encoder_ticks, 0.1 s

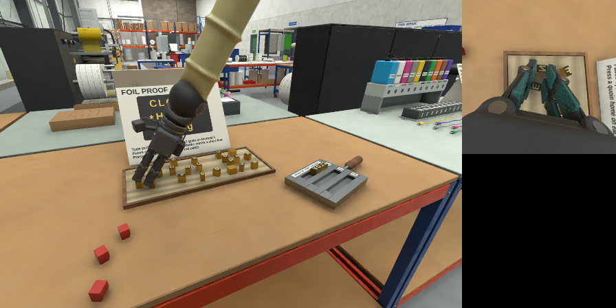R joints 123 12 21 107 61 -5 58, 762 -20 908, 27 47 -84, 87 -49 0, 20. Torso joints 705. Base. Camera 225 105 1210, 72 -55 -43, -61 -80 0
3450,2189,2292,3267,2744,1994,2704,20,705,0,0,2048

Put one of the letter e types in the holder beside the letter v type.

3475,2174,2278,3273,2749,1975,2718,10,705,0,0,2048
